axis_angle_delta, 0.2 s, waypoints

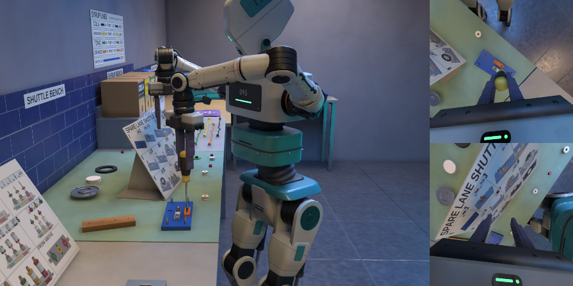R 380 -170 249, 0 1 -100, -97 26 0, 54. L 462 133 186, -1 0 -100, -22 98 1, 29. Base. Camera 1031 1238 565, -51 -83 -24, -85 52 -1

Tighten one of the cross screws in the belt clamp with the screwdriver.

right position: 0.0 0.0 0.0
left position: -0.1 0.1 -0.2; rotation: -0.01 0.00 -1.00 29.0; gripper: 0.0
base: 0.0 0.0 0.0
